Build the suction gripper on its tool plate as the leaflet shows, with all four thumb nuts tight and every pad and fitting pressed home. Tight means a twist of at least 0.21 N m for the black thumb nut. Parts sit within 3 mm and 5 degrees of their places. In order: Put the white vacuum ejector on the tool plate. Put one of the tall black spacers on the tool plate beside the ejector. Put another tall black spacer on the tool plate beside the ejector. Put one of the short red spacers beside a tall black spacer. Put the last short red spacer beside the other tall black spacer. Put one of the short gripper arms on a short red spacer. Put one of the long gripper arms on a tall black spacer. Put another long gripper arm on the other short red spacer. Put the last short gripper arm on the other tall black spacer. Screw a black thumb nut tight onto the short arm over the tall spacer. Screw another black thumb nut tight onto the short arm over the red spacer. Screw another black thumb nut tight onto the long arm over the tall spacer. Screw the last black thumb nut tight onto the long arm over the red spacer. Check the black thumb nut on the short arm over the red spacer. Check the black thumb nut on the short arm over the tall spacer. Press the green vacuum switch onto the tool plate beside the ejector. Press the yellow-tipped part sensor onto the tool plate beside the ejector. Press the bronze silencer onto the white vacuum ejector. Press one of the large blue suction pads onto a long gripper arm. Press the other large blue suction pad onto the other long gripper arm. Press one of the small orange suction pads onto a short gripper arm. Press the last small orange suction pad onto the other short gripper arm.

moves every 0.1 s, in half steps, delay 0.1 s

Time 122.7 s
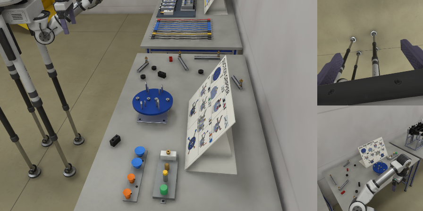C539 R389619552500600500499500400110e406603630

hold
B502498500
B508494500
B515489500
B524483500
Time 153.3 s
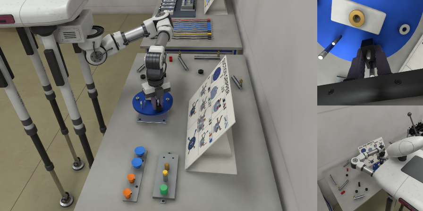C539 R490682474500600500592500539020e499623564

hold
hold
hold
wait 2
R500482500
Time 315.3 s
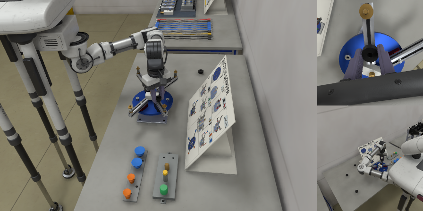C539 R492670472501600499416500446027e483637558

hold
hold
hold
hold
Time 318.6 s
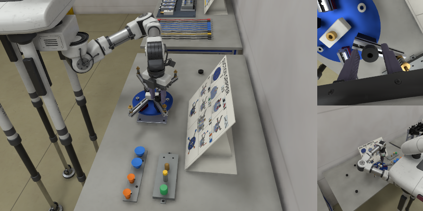C539 R492670472500600502586501449042e480621560

R500498500500436498500
R500500500500436498500
R500500500500436500500
R500500500500434500500
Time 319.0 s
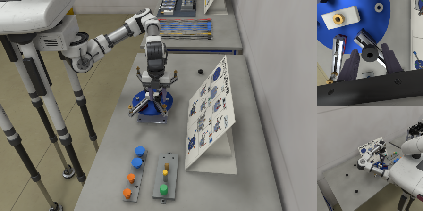C539 R492670472500600502600500493042e478617560

R500500500500434500500
R498500500500436500500
R500500500500436500500
R500500500500450500500
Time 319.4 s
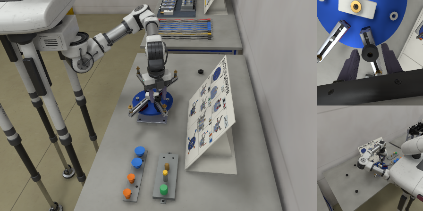C539 R492670472499600501592500538042e476612560

R500500500500474500500
hold
hold
hold
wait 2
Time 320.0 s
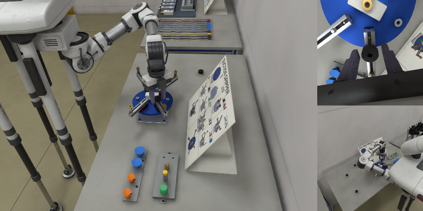C539 R492670472499600501584500554042e475610560

hold
R500500500500500500493
hold
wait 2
R500500500500500500493
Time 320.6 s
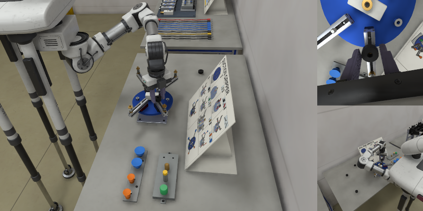C539 R492670472499600501584500554035e475610560

hold
R500500500500500500493
hold
R500500500500500500493
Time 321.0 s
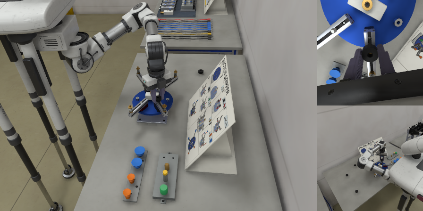C539 R492670472499600501584500554027e475610560

R500500500500500500504
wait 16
R500500500500518500500
R500500500500550500500
R500500500500574500500
R500500500500582500500
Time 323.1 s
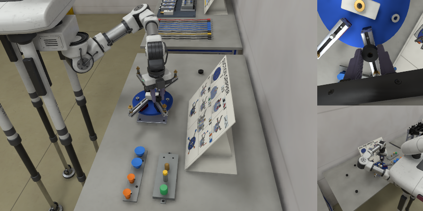C539 R492670472499600502594500533027e476611560

R500500500498584500500
R500500500498584500500
R500500500500584500500
R500500500500582500500
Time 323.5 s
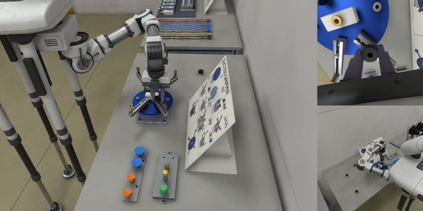C539 R492670472500600501595500467027e479619560

R500500500500582500500
R500500500500584500500
R500500500500584500500
R500500500500584500500
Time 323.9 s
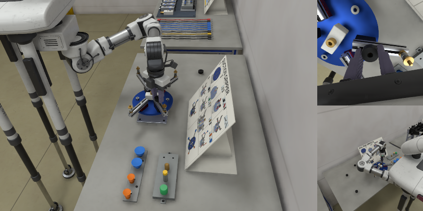C539 R492670472501600501566500425027e480623560

R500500500500584500500
R500500500500584500500
R500500500500582500500
R500500500500582500500
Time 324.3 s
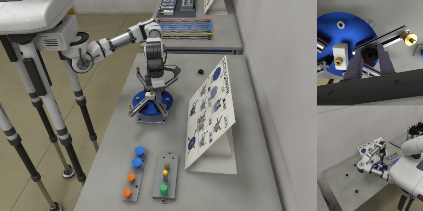C539 R492670472501600501512500401027e481628560

R500500500500584502500
R500500500500584500500
R500500500500584500500
R500500500500584500500
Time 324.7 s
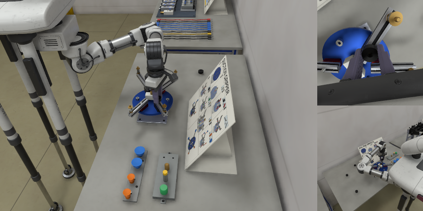C539 R492670472501600500447500415027e483633559

R500500500500584500500
R500500500500566500500
R500500500500534500500
hold
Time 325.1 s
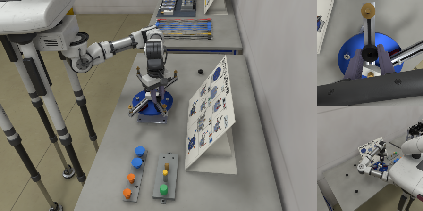C539 R492670472501600499416500445027e483636559

hold
R500500500500500500515
hold
hold
hold
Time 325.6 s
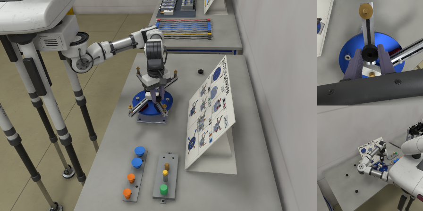C539 R492670472501600499415500447041e483636559

hold
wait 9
R500500500500486500500
R500500500500462500500
R500500500500442500500
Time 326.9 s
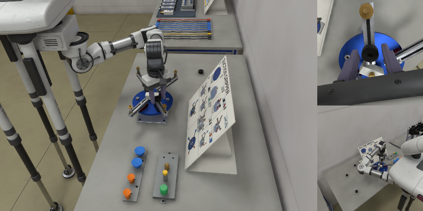C539 R492670472501600499417500444042e483636559

R500500500500436500500
R500500500500436500500
R500500500500436500500
R500500502500434500500
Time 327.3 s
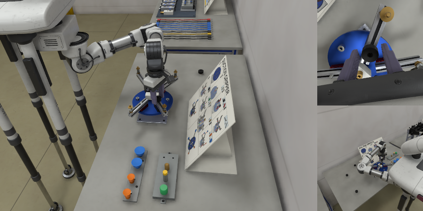C539 R492670472501600500453501412042e482632559

R500500502500434500500
R500500500500436500500
R500500500500436500500
R500500500500436500500
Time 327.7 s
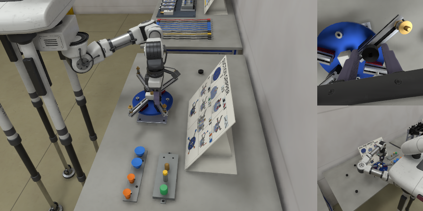C539 R492670472501600501493501400042e482629560

R500500500500436500500
R500500500500436500500
R500498500500434500500
R500500500500434500500
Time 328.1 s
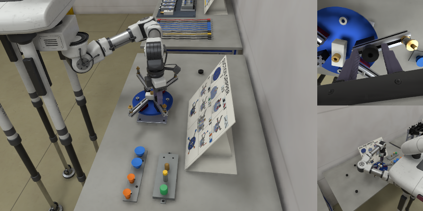C539 R492670472501600501538501407042e481625560

R500500500500436500500
R500500500500436500500
R500500500500436500500
R500500500500436500500
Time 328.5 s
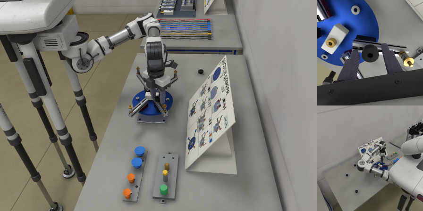C539 R492670472500600502576501435042e480621560

R500500500500436500500
R500500500500436500500
R500500500500436500500
R500500500500434498500
